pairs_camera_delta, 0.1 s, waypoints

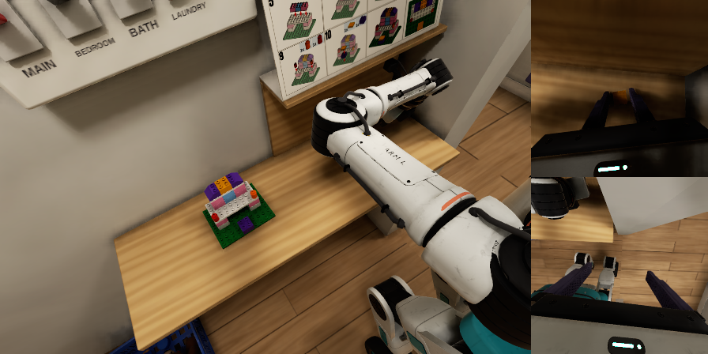R 563 -210 510, 13 56 82, 91 -39 12, 128. L 308 -158 838, -22 23 95, 72 -62 31, 45. Base. Camera 652, -13 -56 -82

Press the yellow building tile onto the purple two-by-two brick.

R: position x=+0 y=+0 z=+0 rotation rx=-0.2 ry=-0.2 rz=+0.1 | L: position x=+0 y=+0 z=+1 rotation rx=+0.3 ry=-0.2 rz=+0.0 grip=-40 | base forward=+0 left=+0 turn_left=+0.0
